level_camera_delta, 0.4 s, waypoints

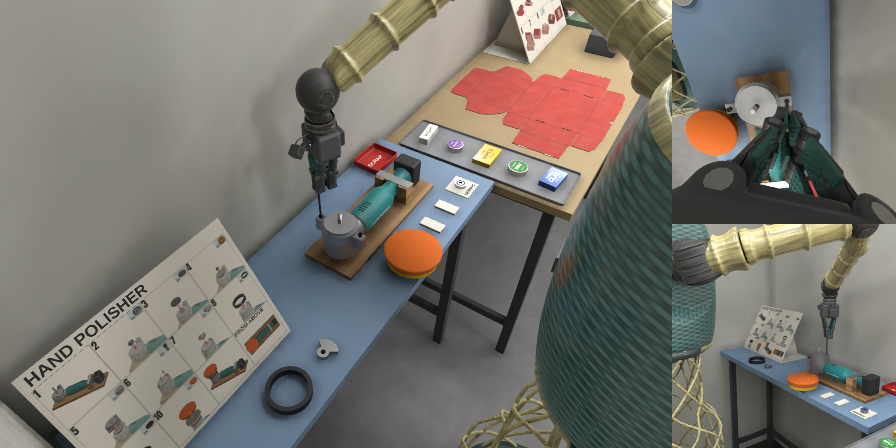R -56 730 867, 0 100 0, -49 0 87, 4. Base. Camera 929, -3 71 71, 100 4 0

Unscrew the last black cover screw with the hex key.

R502505499501512499496
